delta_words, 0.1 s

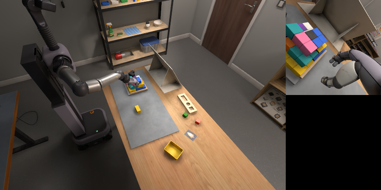R -89 870 835, 0 100 1, 92 0 39, 39, tips 12 14 104, 20 65 105, 5 65 105, -8 34 55. Base. Camera 1820, -1 76 65, 100 1 0

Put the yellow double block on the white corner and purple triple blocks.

R right 16 down 18 near 71 ccw 1t500500500i500500500m500500500r500500500 B500500500
